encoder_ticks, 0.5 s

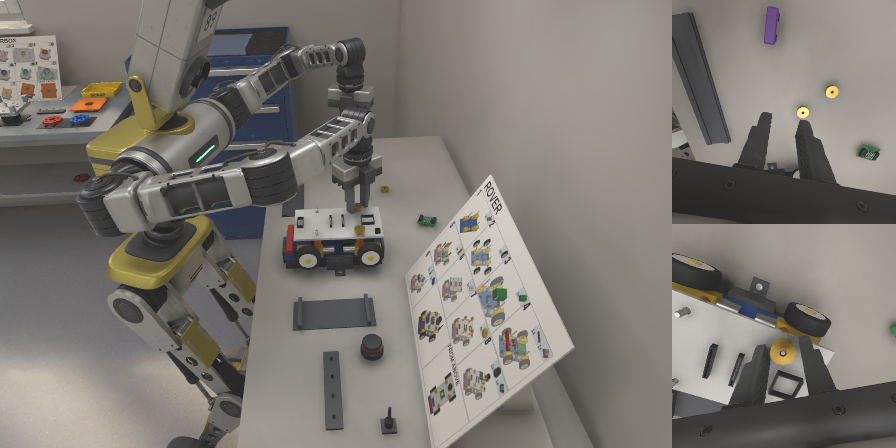R joints 102 -11 -97 69 -76 86 -67, 410 131 108, 0 0 -100, 57 82 0, 31. L joints 114 83 -92 119 104 -108 -51, 330 360 181, 0 0 -100, 100 1 0, 26. Torso joints 370. Base. Camera 665 -789 753, -26 76 -59, 95 30 -3
3210,1925,945,2830,1188,3025,1289,31,3348,2988,1004,3399,3232,823,1470,26,370,0,0,2048

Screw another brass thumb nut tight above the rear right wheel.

3183,1927,980,2832,1146,3054,526,31,3348,2988,1004,3399,3232,823,1470,26,370,0,0,2048
